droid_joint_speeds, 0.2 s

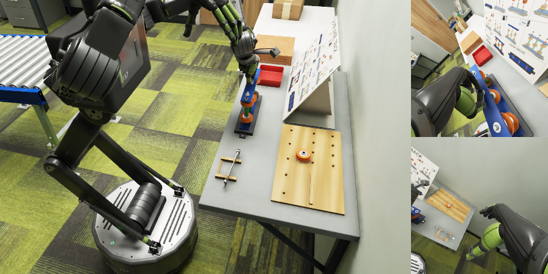R joints 126 36 -69 102 -87 110 -114, 406 -136 1282, 0 0 -100, 100 0 0, 96, tips 15 -12 123, 21 106 124, 4 106 125, -13 107 122, -28 104 102. L joints 110 29 -117 104 88 -103 156, 458 209 954, 1 -1 -100, -6 -100 0, 2, tips 17 -34 107, 18 -58 108, 7 -44 70, -10 -41 62, -21 -40 56. Torso joints 401. Base. Camera 595 -816 1599, -22 71 -67, 96 27 -3

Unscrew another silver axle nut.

[0.02, 0.00, 0.01, -0.01, 0.02, 0.02, 0.00, 0.00, 0.000, 0.000, 0.000, 0.000, 0.000, 0.000, 0.000, 0.000, 0.000, 0.000, 0.000, 0.000, 0.000, 0.000, 0.000, 0.19, -0.22, -0.27, -0.33, 0.59, 0.05, 0.48, 1.00, 0.000, 0.000, 0.000, 0.001, -0.006, 0.002, -0.002, 0.003, 0.007, 0.000, 0.003, 0.007, 0.002, 0.002, 0.010, -0.008, 0.000, 0.000, 0.00]
